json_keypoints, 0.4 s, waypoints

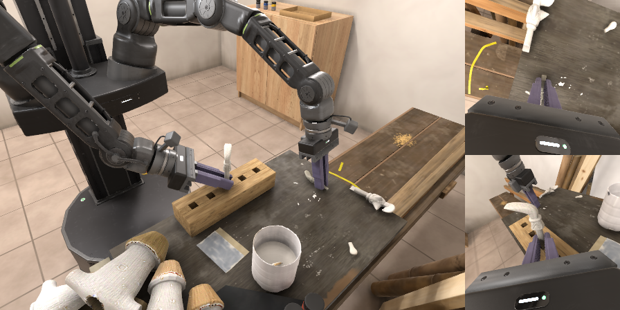R 605 124 771, 44 75 -49, 86 -50 0, 12. L 726 357 715, 26 2 -97, 8 -100 0, 9. Camera 1019 -182 1249, -62 49 -61, 63 78 -1
{"right": {"points": [552.7, 34.2, 829.7, 591.5, 132.5, 770.7, 619.2, 116.4, 770.8]}, "left": {"points": [694.7, 354.4, 830.6, 727.0, 342.1, 714.7, 724.8, 371.1, 714.7]}}

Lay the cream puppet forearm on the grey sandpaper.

{"right": {"points": [553.1, 34.2, 829.3, 585.4, 136.2, 770.0, 626.1, 112.4, 770.1]}, "left": {"points": [694.1, 355.0, 826.4, 726.0, 347.4, 710.6, 724.5, 367.3, 710.6]}}
